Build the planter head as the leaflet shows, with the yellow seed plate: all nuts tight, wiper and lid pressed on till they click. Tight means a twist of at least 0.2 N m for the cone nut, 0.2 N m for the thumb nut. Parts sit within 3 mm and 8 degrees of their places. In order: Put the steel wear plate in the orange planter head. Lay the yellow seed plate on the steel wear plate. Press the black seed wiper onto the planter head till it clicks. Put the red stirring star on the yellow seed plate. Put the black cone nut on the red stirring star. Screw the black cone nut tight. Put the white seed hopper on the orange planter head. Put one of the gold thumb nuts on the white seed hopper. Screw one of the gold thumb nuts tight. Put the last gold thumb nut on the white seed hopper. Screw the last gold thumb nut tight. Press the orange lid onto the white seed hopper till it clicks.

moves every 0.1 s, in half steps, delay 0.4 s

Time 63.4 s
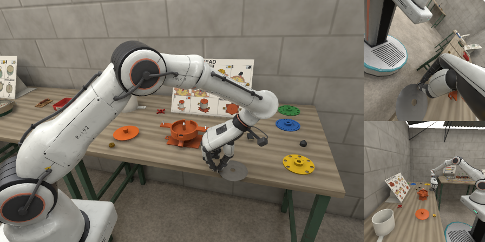C531 R521650412500599510400500504000t521555676i523575678m509562597r486557587l470557578e472537370

Rm500501497r500502498l500501498
hold
hold
R499496497m500501499r499502499
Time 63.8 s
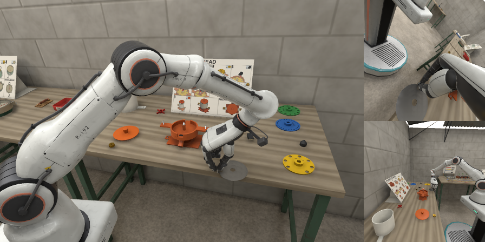C531 R521650412500599510400500504000t521555676i523575678m509562592r486558582l469559574e472537370

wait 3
R496498499t503528489i505472487
R496500499t503521492i504479491m500500499r500501499l500500499
R497502501t502514495i502486494
R497502501t501510497i500490496
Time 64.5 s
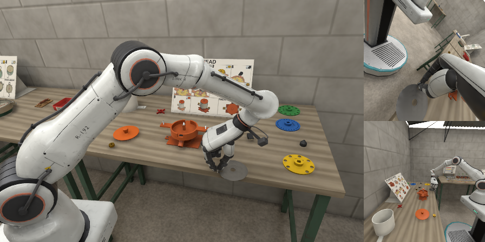C531 R521650412500599510400500504000t521555676i523575678m509564589r485561579l469560572e472537370

R498504499t501507498i501492497
Rt501505499i501494498m500500501
Rt501504499i501495499m500500502r500499501l501499501
Rt501503499i500496499m500499503r500499503l502499503
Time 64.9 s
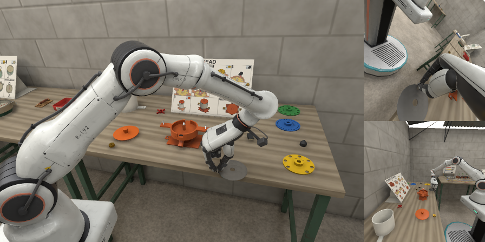C531 R521650412500599510400500504000t521555676i524576678m509564588r486562579l468560572e472537370

Rt501502500m500499504r500498504l502499504
Ri500497499m500499505r500498504l501499504
Rt501501500m500499505r500499504l501499503
R498504499m500499504r500499503l501499503
Rm500500503r500499503
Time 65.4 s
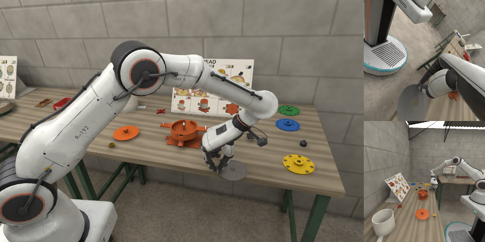C531 R521650412500599510400500504000t521555676i523577678m509563591r486561581l469559574e472537370

Rm500500503l500499502
Ri500497499r500500502
Rt502509497i502489496
Rt503521493i504478491m500500499r500500499l501501499
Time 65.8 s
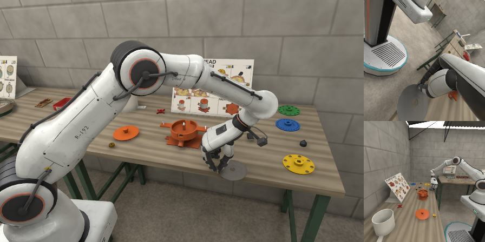C531 R521650412500599510400500504000t521555676i523577679m509562597r486559586l470557578e472537370

Rt505533486i507466484m500500496r500501496l501501497
Rt505534485i507465483m500500496l501501497
Rt505534485i507464483m500500496r500501496l500501497
Rm500500496r499501496l500501497
Ri507465482m500500496l500501497
Rm500501497r500501497
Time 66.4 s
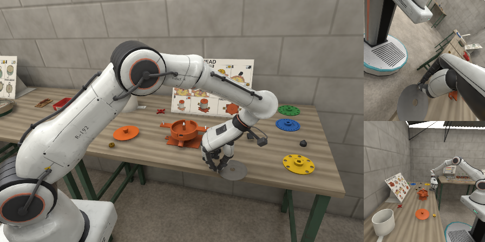C531 R521650412501599510400500504000t521556676i523576678m509562597r486559586l470557578e472537370

hold
R498496499m500501498r500502498l500501499
R498492499
R499488502500498500500
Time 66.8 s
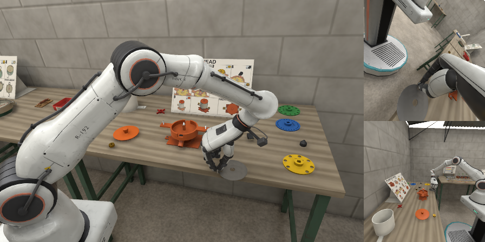C531 R521650412500599510400500504000t521556676i523575678m509562592r486560581l469558574e472537370

R500482506500496500500
R498480516500494500500
R501480526501492498500
R504484531501490498500
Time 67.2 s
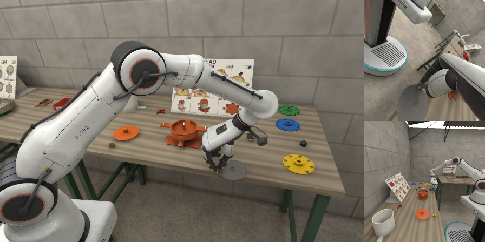C531 R521650412500599510400500504000t521556676i524575678m509564589r486561579l469560572e472537370

R506484532500488500500
R503484533500488500500
R504484531499488497500
R503486529501490498500
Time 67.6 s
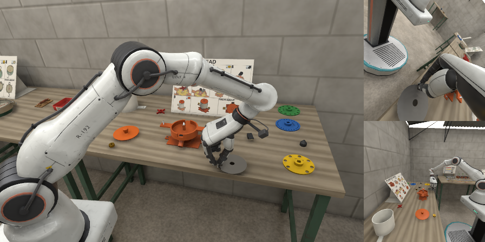C531 R522646417500599510400500499000t521555676i524575678m509564589r486561579l469560572e472538372

R502488524500492500500
R502490513
R498494506501498498500
Rt506535484i507466483
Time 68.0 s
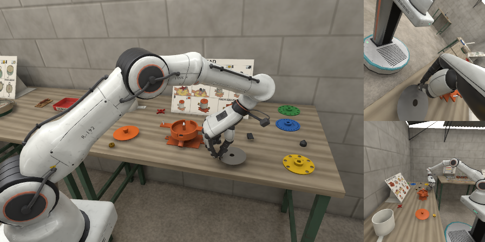C531 R523643424499600510401500489000t521555676i524575678m509564589r486561579l469560572e473542376

hold
hold
R499472497
R496448499501498498500
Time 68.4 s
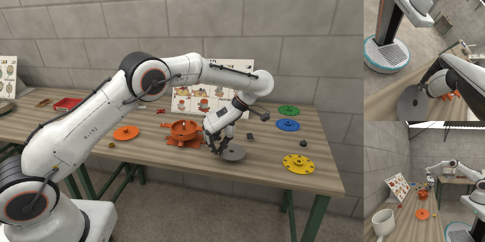C531 R523642427498599510401500486000t521555676i524575678m509564589r486562579l469560572e473545379

R488434504501492498500
R476436513500484500500
R466444520498474499500
R457456525498468499500
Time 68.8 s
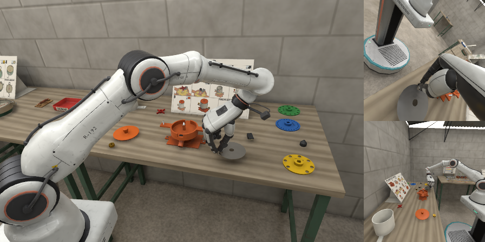C531 R524638427499599510401500486000t521556676i523575678m509564589r486561579l469560572e473544378

R453462530498466499500
R453464530500464500500
R451466530500462500500
R452472528498464499500
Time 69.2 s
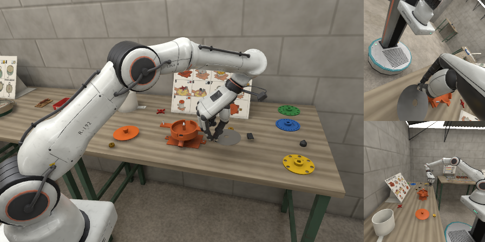C531 R518626430498599510404501472000t521556676i523575678m509564589r486561579l469560572e468539380

R451478530498464499500
R452484528498464499500
R452490528500464500500
R452494528500464500500
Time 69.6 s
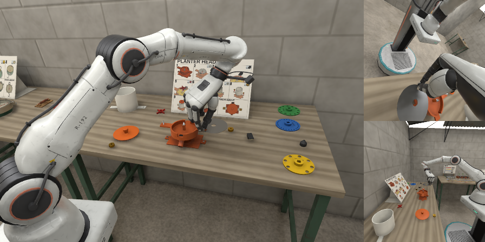C531 R510619436496599510413501450000t521556676i523575678m509564589r486562579l469560572e461535384

R454498528500464500500
R454502528500466500500
R457508527500468500500
R462516523500472500500
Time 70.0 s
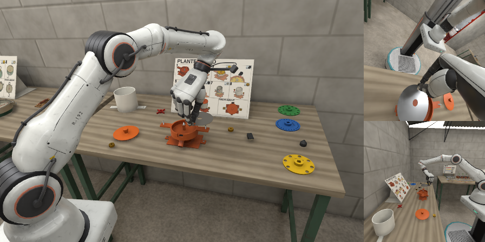C531 R500616443494599508431502428000t521556676i523575678m509564589r486561579l469560572e454533390

R476526513500482500500
R490530503
R501518498
hold
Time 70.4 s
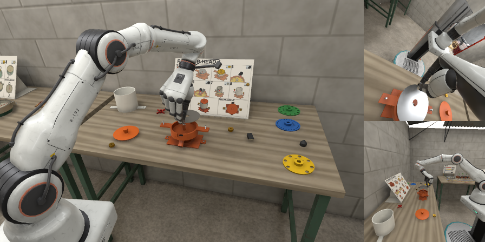C531 R489617450491599506454501411000t521556676i523575678m509564589r486561579l469560572e448533394

hold
hold
R499498497
R498502499501498498500
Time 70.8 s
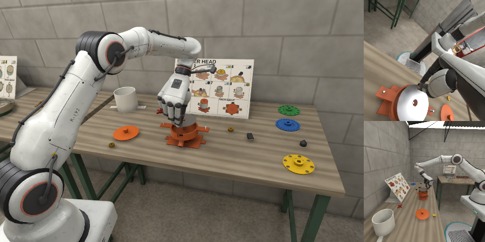C531 R487623451491599505459501409000t521556676i523575678m509564589r486562579l469560572e446534397

R498506499
R496508499
R499508497
R499508497
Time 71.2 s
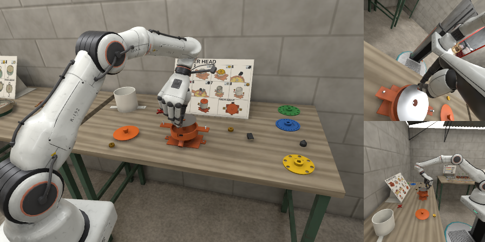C531 R487623451491599505459501409000t521556676i523575678m509564589r486562579l469560572e446534396

R499508497
R499508497
R499508497503500499500
R499508497
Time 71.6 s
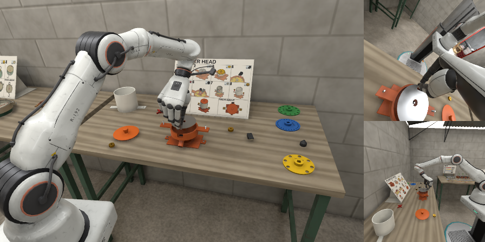C531 R487625451492600505459501409000t521556676i523575678m509564589r486562579l469560572e446534397

R499506497
R501508498
R500508500
R498508499
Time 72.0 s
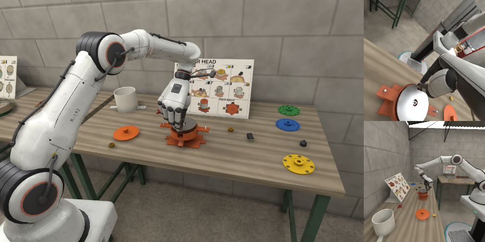C531 R487628451492599506459502409000t521556676i523575678m509564589r486562579l469560572e446534397

R498506499
R499506497
R499506497
R499508497
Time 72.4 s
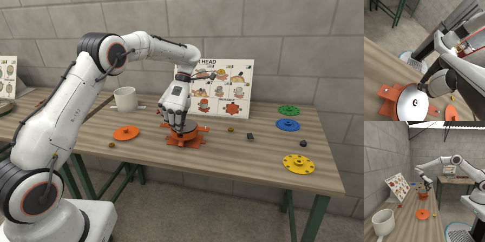C531 R487630451492600506459502409000t521556676i523575678m509564589r486562579l469560572e446535397

R498508499
R500508500
R500506500
R499506497
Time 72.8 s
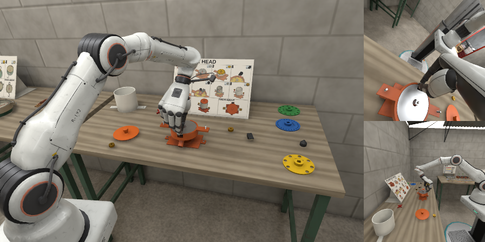C531 R487632451492599506459502409000t521556676i523575678m509564589r486561579l469560572e446535398

R499506497
R499504497t507536484
R501502498
R501502498
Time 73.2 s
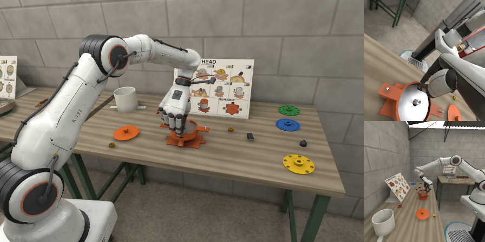C531 R487634451492600506459502409000t521556676i523575678m509564589r486561579l469560572e447536398

R499502497
R499498497
hold
hold
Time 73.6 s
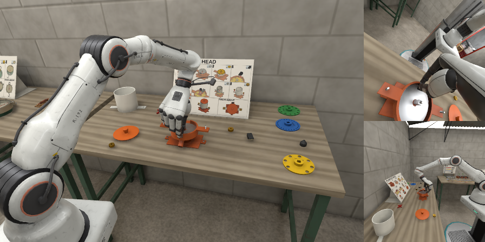C531 R487636451492599506459502409000t521556676i523575678m509564589r486562579l469560572e447537398

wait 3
R498498499500500500500t506532486i506470485
Rt503515495i503486495
Rt500499500i500501500
Rt500499500
Rt500499500i499501500
Rt500499500i499501500
Rt500497500i499503500
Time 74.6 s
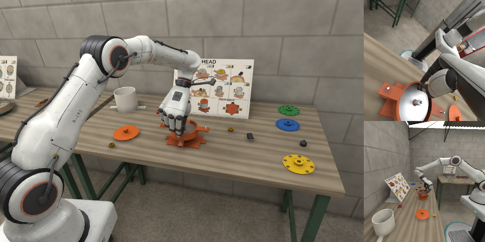C531 R487636451492599506459502409000t521555676i524575678m509564589r486562579l469560572e447537398

Rt500492500i499510499m500498507r500497506l501497504
Ri499510499m500499506r500498505l500498504
Rt500496500i499506500m500499510r500497509l501498507
Rt500501500m500500507r500499506
Rt500501500m499500507r500500505
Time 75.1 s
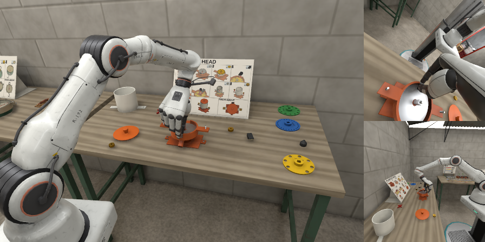C531 R487636451492599506459502409000t521553676i523578678m509564589r486561579l469560572e447537398

R501498498i500499500r500500503l500500502
Rm500500503r500500503l500500502
R499498497m500500502l500500502
Rr500499502l501500502
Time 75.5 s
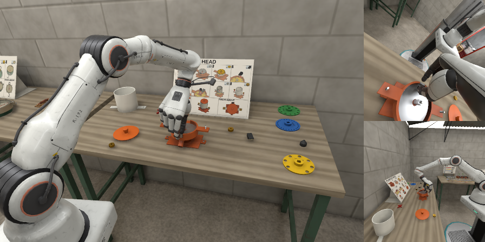C531 R487636451492599506459502409008t521546676i522587678m509562599r486558588l469557579e447537398

hold
Rl501499501
Rl500499501
hold
R499482497
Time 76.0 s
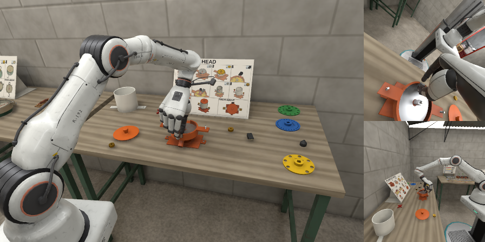C531 R487636451492599506459502409006t521547676i522586678m509562605r486557593l469556583e447537398

R499458497
R500440500
R500432500
R498440499
R499452497
R499472497
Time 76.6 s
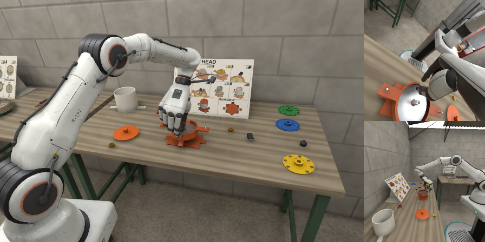C531 R487632451492599506459502409006t521547676i522586678m509562605r486557594l469555584e446535397

hold
R498500499
hold
hold
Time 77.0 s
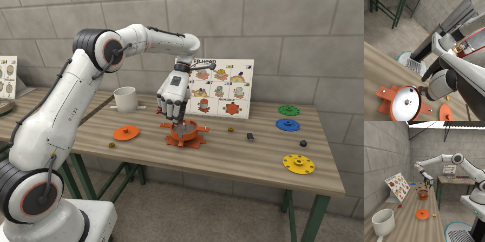C531 R487619451492599506459503409006t521547676i522586678m509562605r486557594l469555584e445532395

R499498497t500497501i499505501
Rt499482504i498522504
Rt500462503i498541502
Rt501454500i499546498
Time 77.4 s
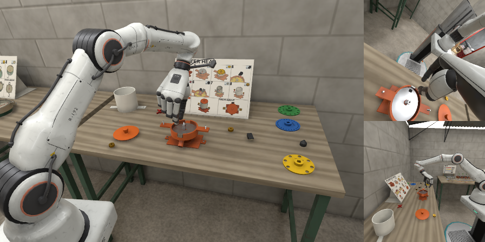C531 R487618451492599506459502409006t521547676i522586678m509562605r486557594l469555584e445532396

Rt501459496i501536495
Rt501476495i502520496
Rt500489497i501508498
hold
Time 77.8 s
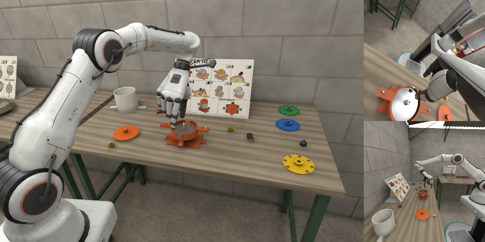C531 R487618451492599506459502409039t520526680i520611682m509562605r486557594l469555584e445532395

hold
hold
B499495500
B497484500
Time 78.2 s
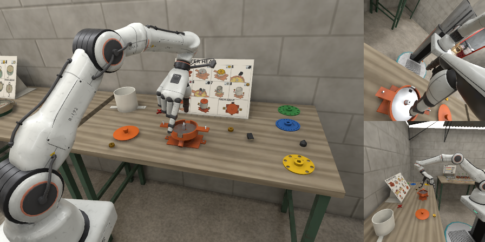C531 R487618451492599506459502409099t522485675i522648676m509562605r486557594l469555584e445532395

B494471500
B492459500
B490449500
B489442500
B488441500
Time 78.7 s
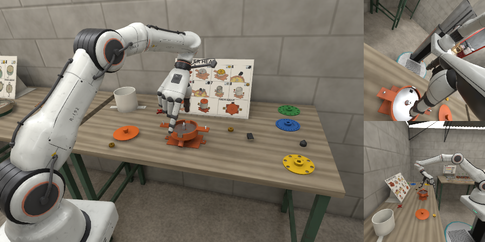C531 R489618451492600506459502409099t521484675i521648676m509562605r486557594l469555584e448532395

B488443500
B490448500
B492456500
B494467500
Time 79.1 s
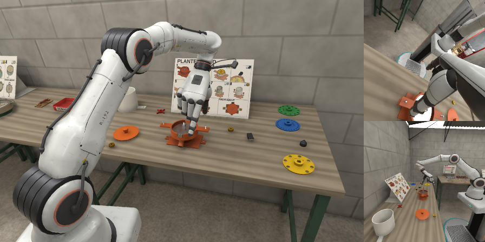C531 R510618443492600506459502409099t521484675i521648676m509562605r486557594l469555584e468532387

B496480500
hold
hold
hold
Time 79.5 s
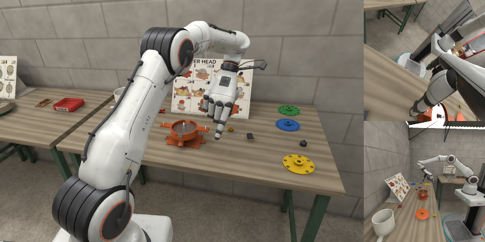C531 R532618436491599506459502409099t521484675i521648676m509562605r486557594l469555584e490532380

hold
hold
hold
hold
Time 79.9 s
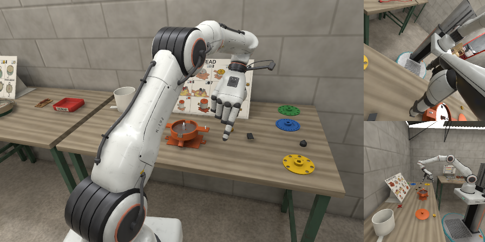C531 R537618434492599506459502409099t521484675i521648676m509562605r486557594l469555584e495532378

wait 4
R518506491500494500500t500509502i500490502
R539516486499488497500t500512502i500487502
R555524481499484497500t500514501i500485501
R564526480499482497500t500510500i500489500
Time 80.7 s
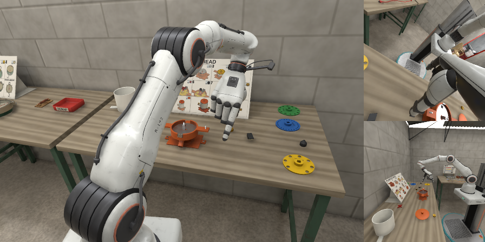C531 R537618434492599506459502409099t521484675i521648676m509562605r486557594l469555584e495532378

R572530477499480496500t500509499i500489499
R574530477499478496500t500509500i500489500
R574530475498476495500t500510500i500488500
R574530475498476493500t500511500i500487494
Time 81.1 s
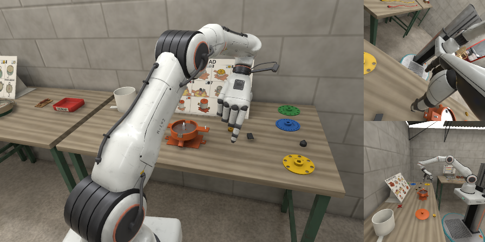C531 R544621432492600505467502406079t522497677i521634678m509562605r486557594l469555584e497535379

R574532475500478494500t500509500i500488488
R574530475500478494500t500508497i502489480
R576532476500478494500t500509491i502492486
R574532477500478494500t501510482i501497492
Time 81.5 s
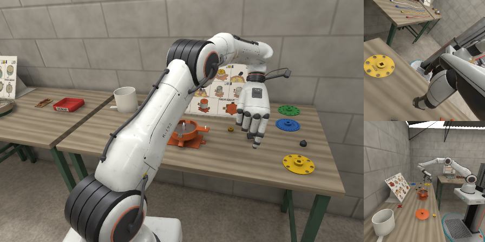C531 R560628427493600502483501402059t522510677i522618678m509562605r486557594l469555584e503540380

R574530477500478494500i500498498
R572530477501478492500t500504490i500499500
R569536480503480492500t501504494
R559540483502482494500t500504500i501496499m500500499r500500499l501500499
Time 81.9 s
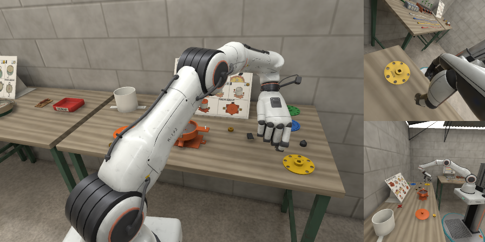C531 R577636421495600500499500400037t522523673i523601658m509562605r486557594l469555584e508545379

R536538489499488496500t500500499i500500499m500499500r499500500l501500500
R512532496t500501500i500498499m500499500
R500518500t500501498i499502501m500500501r500500501
hold
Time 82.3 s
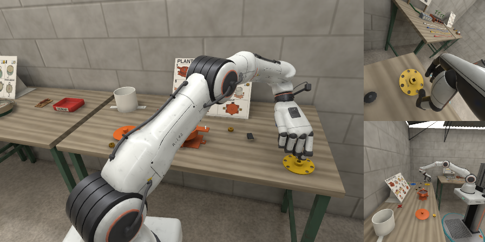C531 R591642416498600500514500401029t523531657i524599656m509562605r486557594l469555584e513550378

hold
R496496499503500499500
hold
R497498497
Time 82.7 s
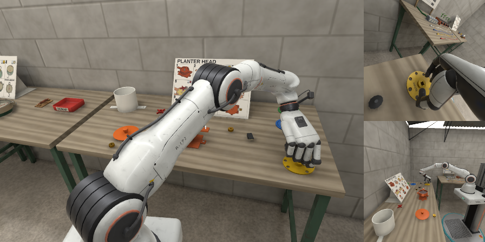C531 R598651414499600499521499402025t523533656i524598656m509561605r486557594l470555584e516554378

R497504497
R497508497
R497510497
R497508497
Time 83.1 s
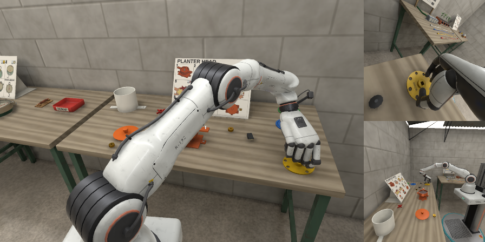C531 R598651415500600500521500402025t523534655i523599656m509562606r486557594l470555584e515553378

R497508497
R498506499501500498500
R498506499
R498504499
